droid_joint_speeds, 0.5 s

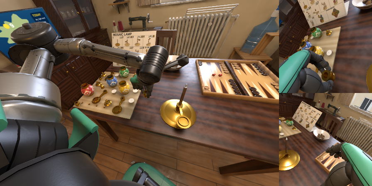R joints 83 64 -39 96 112 -80 -3, 511 -228 347, -10 37 -92, 73 66 19, 96, tips 15 -12 123, 21 106 124, 4 106 125, -13 107 122, -28 104 102. L joints 126 59 -110 140 73 -108 132, 393 224 169, 0 0 -100, -55 -83 0, 20, tips 15 -28 124, 25 -63 126, 6 -62 126, -10 -43 56, -22 -42 51. Torso joints 189. Base. Head 35 37. Camera 153 51 476, 52 46 -72, 57 -81 -11

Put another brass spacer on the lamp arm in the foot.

[-0.01, 0.00, 0.00, 0.00, 0.00, 0.01, 0.00, 0.00, 0.000, 0.000, 0.000, 0.000, 0.000, 0.000, 0.000, 0.000, 0.000, 0.000, 0.000, 0.000, 0.000, 0.000, 0.000, 0.11, -0.29, 0.19, -0.23, 0.08, 0.25, -0.61, 0.95, 0.000, 0.000, 0.000, 0.000, 0.000, 0.000, 0.000, 0.000, 0.000, 0.000, 0.000, 0.000, 0.000, 0.000, 0.000, 0.003, 0.000, 0.000, 0.000, 0.00, 0.00]
